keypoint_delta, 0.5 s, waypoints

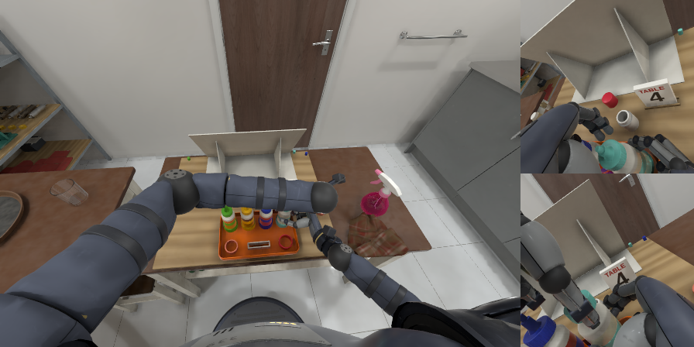R 92 613 323, -87 36 34, 37 0 93, 38, tips 15 18 124, 24 71 125, 6 72 125, -10 43 56, -22 42 51. L 86 558 323, 0 100 0, 59 0 -80, 53, tips 15 -12 124, 24 -81 125, 6 -80 126, -10 -41 67, -22 -39 60. Base. Camera 701, 0 77 64, 100 0 0

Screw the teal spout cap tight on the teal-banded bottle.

R501499500505502512494501487t503529492i499486497m500487496r500500500l501500501 L500499500489501514510501485t500491500i500510500m500510500r500500500l500500500 B500500500
